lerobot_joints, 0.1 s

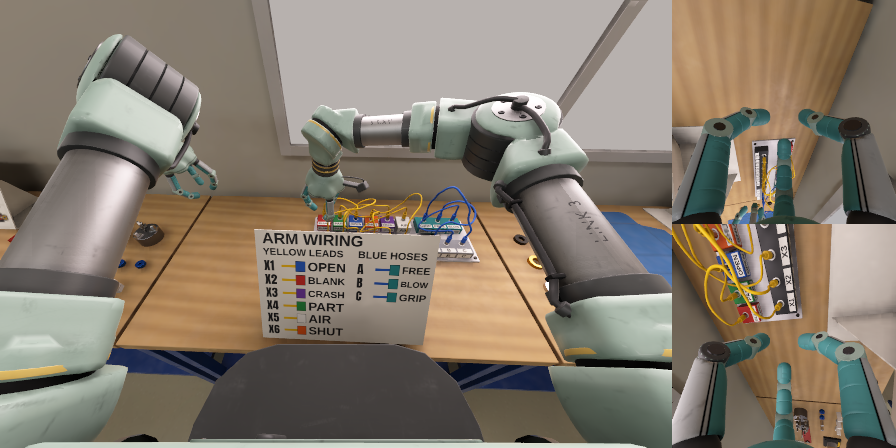R joints 103 7 -105 81 -110 85 90, 570 34 226, 19 6 -98, -74 67 -10, 38, tips 0 -27 147, 23 14 146, -23 14 146. L joints 113 -3 125 67 45 82 -44, 630 386 253, 20 -11 -97, 82 56 11, 38, tips 0 27 146, 23 -13 147, -24 -13 147. Torso joints 457. Base. Head 0 46. Camera 109 1 644, 69 0 -72, 0 -100 0
{"right_j1.pos": 102.8, "right_j2.pos": 6.8, "right_j3.pos": -105.1, "right_j4.pos": 80.5, "right_j5.pos": -109.8, "right_j6.pos": 85.5, "right_j7.pos": 90.1, "right_grip.pos": 27, "right_thumb_x.pos": 0.0, "right_thumb_y.pos": -27.3, "right_thumb_z.pos": 146.5, "right_index_x.pos": 22.9, "right_index_y.pos": 13.8, "right_index_z.pos": 146.3, "right_middle_x.pos": -23.0, "right_middle_y.pos": 13.8, "right_middle_z.pos": 146.2, "left_j1.pos": 113.1, "left_j2.pos": -3.3, "left_j3.pos": 125.4, "left_j4.pos": 67.1, "left_j5.pos": 44.7, "left_j6.pos": 81.5, "left_j7.pos": -44.5, "left_grip.pos": 27, "left_thumb_x.pos": 0.0, "left_thumb_y.pos": 27.5, "left_thumb_z.pos": 146.2, "left_index_x.pos": 23.3, "left_index_y.pos": -13.4, "left_index_z.pos": 146.6, "left_middle_x.pos": -23.8, "left_middle_y.pos": -13.4, "left_middle_z.pos": 146.9, "t1.pos": 456.9, "forward.pos": 0.0, "left.pos": 0.0, "turn_left.pos": 0.0, "pan.pos": 0.1, "tilt.pos": 45.8}

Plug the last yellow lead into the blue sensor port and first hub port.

{"right_j1.pos": 107.0, "right_j2.pos": 6.6, "right_j3.pos": -103.7, "right_j4.pos": 79.1, "right_j5.pos": -106.8, "right_j6.pos": 89.2, "right_j7.pos": 86.6, "right_grip.pos": 27, "right_thumb_x.pos": 0.0, "right_thumb_y.pos": -27.1, "right_thumb_z.pos": 146.5, "right_index_x.pos": 23.0, "right_index_y.pos": 13.9, "right_index_z.pos": 146.2, "right_middle_x.pos": -23.1, "right_middle_y.pos": 13.9, "right_middle_z.pos": 146.2, "left_j1.pos": 114.7, "left_j2.pos": -3.3, "left_j3.pos": 124.6, "left_j4.pos": 66.2, "left_j5.pos": 42.5, "left_j6.pos": 84.0, "left_j7.pos": -44.1, "left_grip.pos": 27, "left_thumb_x.pos": 0.0, "left_thumb_y.pos": 27.5, "left_thumb_z.pos": 146.2, "left_index_x.pos": 23.4, "left_index_y.pos": -13.4, "left_index_z.pos": 146.6, "left_middle_x.pos": -23.8, "left_middle_y.pos": -13.3, "left_middle_z.pos": 146.9, "t1.pos": 456.9, "forward.pos": 0.0, "left.pos": -0.1, "turn_left.pos": 0.0, "pan.pos": 0.1, "tilt.pos": 45.9}
